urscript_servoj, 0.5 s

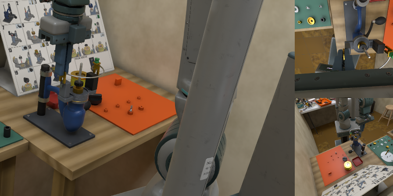R joints -37 1 -22 119 1 60 -3, 414 96 196, 0 0 -100, 30 -96 0, 3. Torso joints 381. Camera -370 492 564, 69 -59 -42, -56 -80 19
servoj([-0.6465, 0.0174, -0.3871, 2.0738, 0.0088, 1.0517, -0.0453])
rq_move(247)
set_torso([0.381])

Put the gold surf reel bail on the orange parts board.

servoj([-0.5590, 0.0253, -0.4496, 1.9079, 0.0108, 1.2112, -0.4769])
rq_move(254)
